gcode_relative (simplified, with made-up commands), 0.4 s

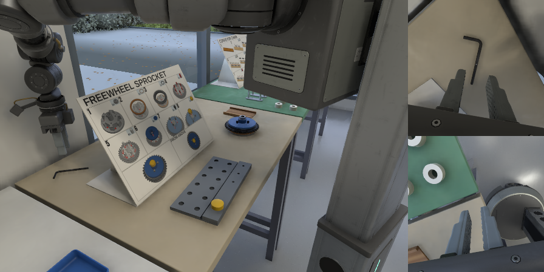R 346 -441 973, 0 0 -100, -98 -21 0, 15. L 540 482 964, -1 -1 -100, 89 -45 0, 30. Base. Camera -264 600 1358, 70 -56 -45, -63 -78 0

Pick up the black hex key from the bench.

T2 G91 G1 X-0.3 Y1.5 Z-14.3 A0.2 B-0.1 C0.1 S29.9
